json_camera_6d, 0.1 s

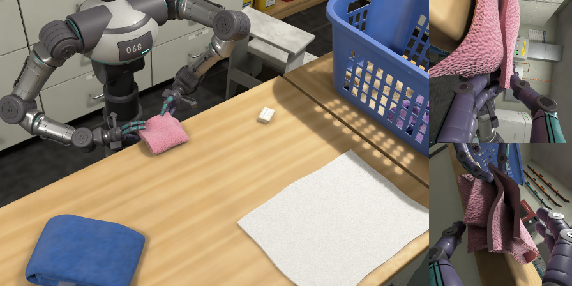R -198 -35 1527, 99 -16 -2, -7 -35 -93, 65, tips 0 -38 96, 8 38 97, -8 38 97. L -147 -77 1547, -38 70 -60, 2 -64 -77, 5, tips 0 12 98, 8 -5 99, -8 -5 99. Camera 1076, 5 -70 -71
{"right": {"position": [-0.198, -0.035, 1.527], "rotation": [-0.143, -0.922, 0.360, -0.072, -0.353, -0.933], "gripper": 0.065, "thumb": [0.000, -0.038, 0.096], "index": [0.008, 0.038, 0.097], "middle": [-0.008, 0.038, 0.097]}, "left": {"position": [-0.147, -0.077, 1.547], "rotation": [0.926, 0.303, -0.226, 0.024, -0.643, -0.765], "gripper": 0.005, "thumb": [0.000, 0.012, 0.098], "index": [0.008, -0.005, 0.099], "middle": [-0.008, -0.005, 0.099]}}

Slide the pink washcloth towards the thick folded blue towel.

{"right": {"position": [-0.198, -0.035, 1.526], "rotation": [-0.143, -0.922, 0.360, -0.072, -0.353, -0.933], "gripper": 0.065, "thumb": [0.000, -0.039, 0.095], "index": [0.008, 0.037, 0.097], "middle": [-0.008, 0.038, 0.097]}, "left": {"position": [-0.148, -0.077, 1.547], "rotation": [0.926, 0.303, -0.225, 0.024, -0.643, -0.765], "gripper": 0.000, "thumb": [0.000, -0.007, 0.090], "index": [0.008, 0.007, 0.092], "middle": [-0.008, 0.009, 0.092]}}
